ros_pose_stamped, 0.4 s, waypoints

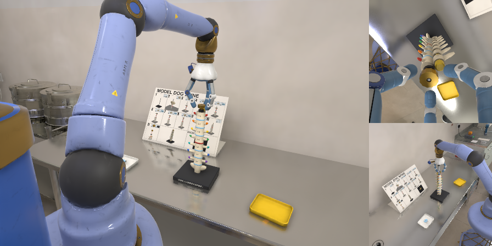R 524 -183 305, 0 0 -100, 11 -99 0, 43, tips 0 -30 147, 26 15 147, -26 15 146. Base. Camera -270 -190 525, 93 8 -35, 10 -99 4
pose: {position: {x: 0.5240, y: -0.1832, z: 0.3053}, orientation: {x: -0.998, y: -0.057, z: 0.001, w: 0.000}}
gripper: {position: 0.0435}
thumb: {thumb_x: 0.0000, thumb_y: -0.0299, thumb_z: 0.1465}
index: {index_x: 0.0256, index_y: 0.0150, index_z: 0.1466}
middle: {middle_x: -0.0258, middle_y: 0.0147, middle_z: 0.1464}
base: {forward: 0.0000, left: 0.0000, turn_left: 0.000}

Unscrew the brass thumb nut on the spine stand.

pose: {position: {x: 0.5239, y: -0.1833, z: 0.3049}, orientation: {x: -0.932, y: 0.363, z: 0.001, w: 0.002}}
gripper: {position: 0.0438}
thumb: {thumb_x: 0.0000, thumb_y: -0.0294, thumb_z: 0.1466}
index: {index_x: 0.0252, index_y: 0.0151, index_z: 0.1467}
middle: {middle_x: -0.0267, middle_y: 0.0153, middle_z: 0.1470}
